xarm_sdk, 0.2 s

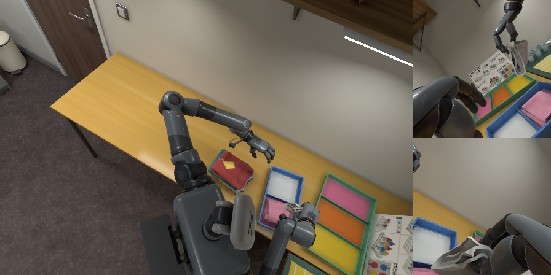R 503 -39 1096, 23 11 -97, 87 41 26, 3, tips 16 39 122, 25 58 125, 6 59 124, -13 54 121. L 471 264 1062, 30 -36 -88, -57 67 -47, 59, tips 17 -9 123, 27 -84 125, 6 -85 124, -16 -85 121. Base. Camera -87 -69 2115, 27 43 -86, 93 -35 11
right.set_servo_cartesian([503.1, -38.9, 1095.7, 164.9, -0.1, 115.4])
right.set_gripper_position(22)
right.move_thumb(15.9, 39.5, 122.1)
right.move_index(24.5, 58.3, 124.5)
right.move_middle(5.6, 58.7, 124.2)
right.move_ring(-13.2, 53.6, 121.4)
left.set_servo_cartesian([471.3, 264.0, 1061.8, -152.1, -0.1, -139.7])
left.set_gripper_position(522)
left.move_thumb(16.8, -9.1, 123.5)
left.move_index(27.0, -84.5, 124.9)
left.move_middle(5.6, -84.7, 124.2)
left.move_ring(-16.0, -84.7, 120.8)
base.move(0.0, 0.0, 0.0)

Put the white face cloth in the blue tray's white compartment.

right.set_servo_cartesian([502.0, -39.1, 1096.0, 164.9, -0.1, 115.4])
right.set_gripper_position(0)
right.move_thumb(22.1, 72.8, 104.2)
right.move_index(22.6, 36.9, 114.6)
right.move_middle(5.6, 47.4, 118.9)
right.move_ring(-13.2, 53.1, 120.8)
left.set_servo_cartesian([470.3, 264.1, 1062.0, -152.1, -0.1, -139.7])
left.set_gripper_position(523)
left.move_thumb(16.9, -9.3, 123.5)
left.move_index(26.9, -84.7, 124.9)
left.move_middle(5.6, -84.9, 124.3)
left.move_ring(-15.9, -84.9, 120.9)
base.move(5.9, 0.3, 6.3)
